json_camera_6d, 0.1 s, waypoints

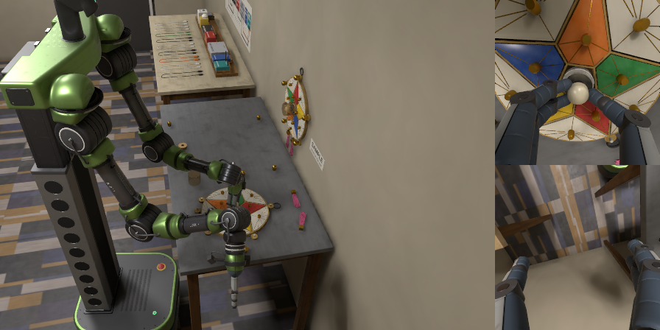R -43 378 1318, -4 76 64, -4 -65 76, 126, tips 0 -75 146, 12 74 147, -12 74 147. L -52 164 1752, -5 76 64, 35 -59 73, 19, tips 0 21 145, 12 -16 147, -12 -15 146. Base. Camera 2110, 4 -77 -64
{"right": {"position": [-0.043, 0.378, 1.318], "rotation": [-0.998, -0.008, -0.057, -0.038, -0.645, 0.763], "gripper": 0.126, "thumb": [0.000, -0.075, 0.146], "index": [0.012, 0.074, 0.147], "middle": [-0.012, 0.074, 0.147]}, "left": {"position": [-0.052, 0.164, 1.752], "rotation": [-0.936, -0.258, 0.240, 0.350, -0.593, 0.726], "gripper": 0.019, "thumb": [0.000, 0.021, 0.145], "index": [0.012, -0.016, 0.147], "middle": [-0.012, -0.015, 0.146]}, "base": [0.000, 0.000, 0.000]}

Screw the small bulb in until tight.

{"right": {"position": [-0.043, 0.377, 1.318], "rotation": [-0.998, -0.008, -0.056, -0.038, -0.645, 0.764], "gripper": 0.126, "thumb": [0.000, -0.075, 0.146], "index": [0.012, 0.074, 0.147], "middle": [-0.012, 0.074, 0.147]}, "left": {"position": [-0.053, 0.164, 1.751], "rotation": [-0.789, -0.425, 0.445, 0.613, -0.490, 0.619], "gripper": 0.005, "thumb": [0.000, 0.014, 0.143], "index": [0.012, -0.010, 0.145], "middle": [-0.012, -0.010, 0.145]}, "base": [0.000, 0.000, 0.000]}
